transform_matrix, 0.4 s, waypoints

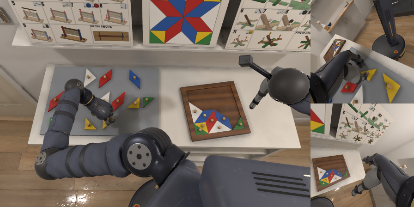R 433 86 465, 0 0 -100, 100 0 0, 96, tips 15 -12 123, 21 106 124, 4 106 125, -13 107 122, -28 104 102. L 116 532 76, 1 0 -100, -23 97 0, 22, tips 15 -28 124, 24 -66 126, 6 -66 126, -10 -40 66, -21 -39 60. Base. Camera -24 141 1057, 33 25 -91, 65 -76 3
right matrix: 0.000 1.000 -0.001 0.433 1.000 0.000 0.000 0.086 0.000 -0.001 -1.000 0.465; gripper: 0.096; thumb: 0.015 -0.012 0.123; index: 0.021 0.106 0.124; middle: 0.004 0.106 0.125; ring: -0.013 0.107 0.122; little: -0.028 0.104 0.102
left matrix: -0.973 -0.230 0.006 0.116 -0.230 0.973 -0.003 0.532 -0.005 -0.005 -1.000 0.076; gripper: 0.022; thumb: 0.015 -0.028 0.124; index: 0.024 -0.066 0.126; middle: 0.006 -0.066 0.126; ring: -0.010 -0.040 0.066; little: -0.021 -0.039 0.060
base: 0.000 0.000 0.000

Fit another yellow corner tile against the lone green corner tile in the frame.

right matrix: 0.000 1.000 0.000 0.433 1.000 0.000 0.000 0.086 0.000 0.000 -1.000 0.465
left matrix: -0.941 -0.339 0.002 0.057 -0.339 0.941 -0.002 0.590 -0.001 -0.003 -1.000 0.060
